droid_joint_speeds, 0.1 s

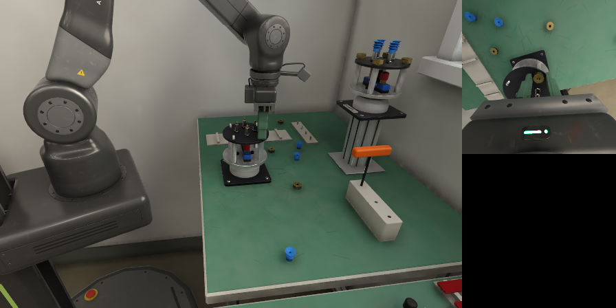R joints 6 31 100 0 49 25, 471 -107 966, 0 0 -100, -52 -86 0, 28. Torso joints 490. Base. Camera 119 -612 1259, 40 76 -51, 88 -47 -1

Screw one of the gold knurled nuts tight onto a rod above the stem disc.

[0.01, 0.01, -0.01, 0.00, 0.00, -2.22, 0.74, 0.000, 0.000, 0.000, 0.00]
